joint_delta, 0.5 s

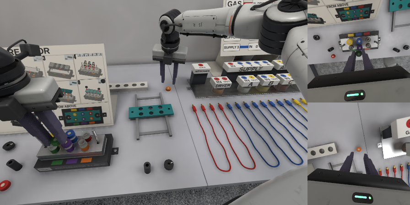R joints 108 33 -121 61 -76 76 64, 626 -335 73, 13 -12 -98, -65 -76 1, 41. L joints 103 31 -88 101 -77 95 -126, 437 107 136, 0 -1 -100, -29 -96 1, 25. Torso joints 253. Base. Head -25 43. Camera 145 -35 448, 67 -31 -68, -42 -91 0

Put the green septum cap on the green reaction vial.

R449482495441488455470500 L486526479470476489409476 T501
